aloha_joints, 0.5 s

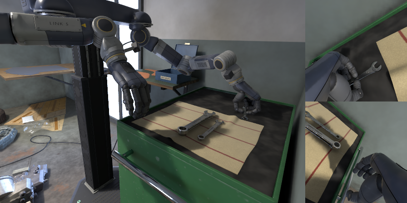R joints 55 90 -90 125 54 -78 73, 437 -165 1042, 0 0 -100, 100 0 0, 42, tips 15 18 124, 21 75 125, 4 75 125, -13 75 122, -28 78 110. L joints 38 62 -69 73 32 -71 43, 648 255 957, 0 0 -100, -97 -25 0, 0, tips 17 -34 107, 19 -56 108, 6 -44 74, -10 -40 66, -21 -39 60. Torso joints 630. Base. Camera 771 -475 1233, -61 71 -34, 75 66 3
[0.663, 1.085, -1.197, 1.266, 0.558, -1.247, 0.744, 0.00, 0.017, -0.034, 0.107, 0.019, -0.056, 0.108, 0.006, -0.044, 0.074, -0.010, -0.040, 0.066, -0.021, -0.039, 0.060, 0.968, 1.562, -1.571, 2.180, 0.945, -1.360, 1.281, 0.44, 0.015, 0.018, 0.124, 0.021, 0.075, 0.125, 0.004, 0.075, 0.125, -0.013, 0.075, 0.122, -0.028, 0.078, 0.110, 0.630, 0.000, 0.000, 0.000]

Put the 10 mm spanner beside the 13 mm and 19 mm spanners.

[0.661, 1.096, -1.188, 1.273, 0.566, -1.263, 0.741, 0.00, 0.017, -0.037, 0.105, 0.020, -0.050, 0.106, 0.006, -0.044, 0.070, -0.010, -0.040, 0.062, -0.021, -0.039, 0.056, 0.968, 1.562, -1.570, 2.181, 0.945, -1.360, 1.281, 0.44, 0.015, 0.018, 0.124, 0.021, 0.075, 0.125, 0.004, 0.075, 0.125, -0.012, 0.075, 0.122, -0.028, 0.078, 0.110, 0.630, 0.000, 0.000, 0.000]
